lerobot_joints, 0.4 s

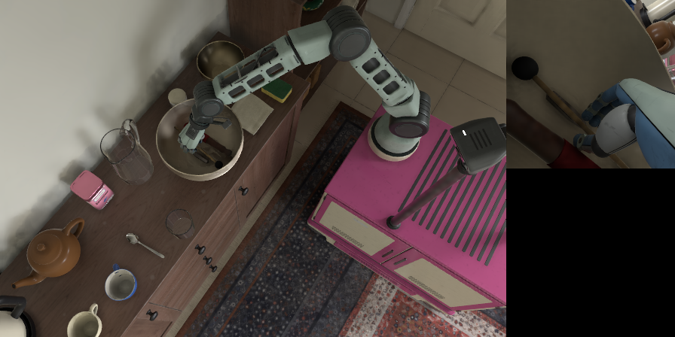R joints -22 35 29 84 -4 39 -46, 788 449 51, 15 -16 -98, 4 99 -16, 19, tips 13 24 104, 17 55 105, 4 55 105, -10 55 102, -24 57 92. Camera 311 805 1267, 21 -30 -93, -82 -57 0
{"j1.pos": -22.1, "j2.pos": 35.0, "j3.pos": 29.4, "j4.pos": 83.9, "j5.pos": -3.6, "j6.pos": 38.8, "j7.pos": -46.2, "grip.pos": 23, "thumb_x.pos": 12.7, "thumb_y.pos": 23.8, "thumb_z.pos": 104.5, "index_x.pos": 17.4, "index_y.pos": 54.9, "index_z.pos": 105.4, "middle_x.pos": 3.7, "middle_y.pos": 55.1, "middle_z.pos": 104.8, "ring_x.pos": -10.0, "ring_y.pos": 55.1, "ring_z.pos": 102.2, "little_x.pos": -23.6, "little_y.pos": 57.2, "little_z.pos": 92.0}

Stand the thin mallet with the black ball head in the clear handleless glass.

{"j1.pos": -22.1, "j2.pos": 35.2, "j3.pos": 29.4, "j4.pos": 83.8, "j5.pos": -3.6, "j6.pos": 38.6, "j7.pos": -46.2, "grip.pos": 23, "thumb_x.pos": 13.0, "thumb_y.pos": 24.2, "thumb_z.pos": 104.9, "index_x.pos": 17.4, "index_y.pos": 54.0, "index_z.pos": 105.0, "middle_x.pos": 3.7, "middle_y.pos": 55.1, "middle_z.pos": 104.6, "ring_x.pos": -10.1, "ring_y.pos": 55.1, "ring_z.pos": 102.2, "little_x.pos": -23.5, "little_y.pos": 57.1, "little_z.pos": 92.0}
